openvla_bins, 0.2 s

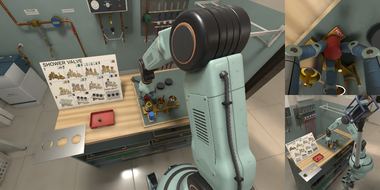R 24 17 750, 0 63 78, 85 -41 33, 24, tips 0 -20 145, 15 15 146, -18 5 146. Base. Head -17 52. Camera 669, 0 -62 -78

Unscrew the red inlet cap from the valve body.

128 128 128 128 122 120 38 128 128 128 129 127 128 129 129 127 128 128 128 128 128
